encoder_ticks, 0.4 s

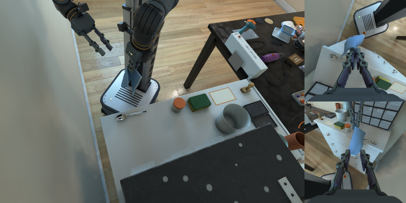R joints -38 -5 110 65 -72 77, 257 2 956, 20 88 -42, 97 -22 0, 29. L joints -23 -8 125 4 -105 70, 289 151 964, -5 -20 -98, -95 31 -1, 4. Torso joints 912. Camera 655 334 1450, -48 -10 -87, -42 90 13
1620,1997,3295,2786,1224,2930,29,1782,1952,3472,2092,850,2840,4,912

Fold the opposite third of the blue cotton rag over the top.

1606,2028,3309,2815,1233,2934,29,1813,1952,3533,1989,787,2742,6,912
